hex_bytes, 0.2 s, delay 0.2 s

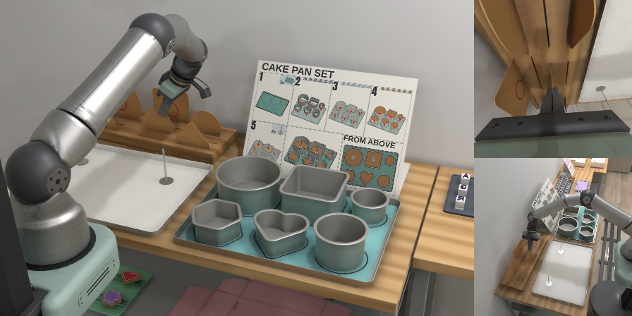R -237 792 1693, -45 86 22, -43 0 -90, 0. Base. Camera 1736, -2 49 87, 100 3 0

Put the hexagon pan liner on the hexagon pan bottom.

7BD80578C800800800FFF800800800
